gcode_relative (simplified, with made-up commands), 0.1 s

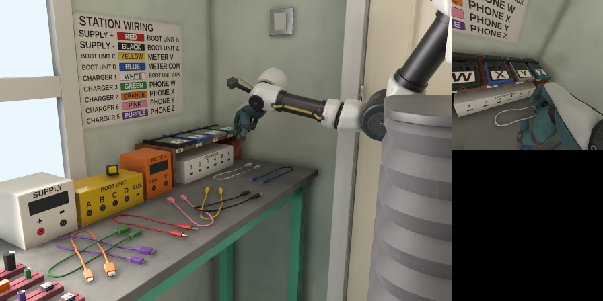R 562 -449 131, 28 7 -96, 55 -83 10, 23, tips 17 21 107, 16 74 108, 6 44 74, -10 40 66, -21 39 60. Base. Camera 153 625 361, 37 -90 -23, -92 -38 0

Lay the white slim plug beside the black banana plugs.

G91 G1 X-0.7 Y-3.0 Z-1.4 A0.0 B0.0 C0.0 S22.3
M100 (thumb) 0.0 1.5 0.0
M100 (index) -0.4 -1.4 0.1
